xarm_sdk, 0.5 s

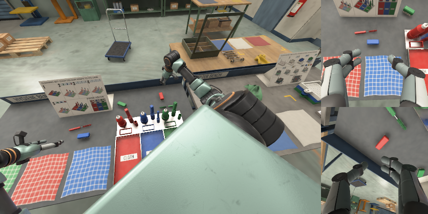R 545 -492 223, 30 -12 -95, -18 97 -17, 30, tips 0 -24 146, 12 23 147, -12 23 147. L 575 254 249, 43 -30 -85, -58 -82 0, 61, tips 0 40 145, 12 -38 146, -12 -39 146. Base. Head -42 56. Camera 107 -48 788, 42 -37 -83, -67 -74 0
right.set_servo_cartesian([545.4, -492.3, 223.1, -169.6, 15.5, -166.9])
right.set_gripper_position(202)
right.move_thumb(0.0, -24.0, 145.5)
right.move_index(11.5, 23.1, 147.1)
right.move_middle(-11.5, 23.0, 146.8)
left.set_servo_cartesian([575.3, 253.7, 249.5, -179.8, -32.0, -35.4])
left.set_gripper_position(414)
left.move_thumb(0.0, 39.9, 145.0)
left.move_index(11.5, -38.5, 146.3)
left.move_middle(-11.5, -38.8, 146.2)
base.move(0.0, 0.0, 0.0)
head.move(-41.9, 55.9)

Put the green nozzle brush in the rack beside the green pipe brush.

right.set_servo_cartesian([516.7, -492.8, 190.5, -172.0, 11.1, -153.7])
right.set_gripper_position(200)
right.move_thumb(0.0, -24.1, 145.5)
right.move_index(11.5, 23.2, 147.0)
left.set_servo_cartesian([575.2, 253.6, 249.5, -179.8, -31.9, -35.4])
left.set_gripper_position(416)
left.move_thumb(0.0, 40.1, 145.0)
left.move_index(11.5, -38.7, 146.3)
left.move_middle(-11.5, -39.1, 146.3)
base.move(0.0, 0.2, 0.0)
